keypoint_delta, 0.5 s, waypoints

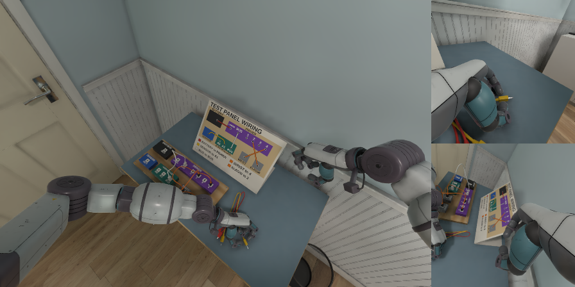R 317 573 320, 0 100 0, -49 0 87, 10, tips 24 37 134, 26 80 135, 8 54 93. L 152 909 174, 30 78 -54, -90 4 -44, 10, tips 25 -37 133, 26 -80 135, 8 -54 93. Base. Camera 910, 3 80 61, 100 -3 0

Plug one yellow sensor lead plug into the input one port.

R500500500498500504502500496t500500500i500500500m500500501 L500503500508500504492500496t500496500i501509500m500500500 B500500500
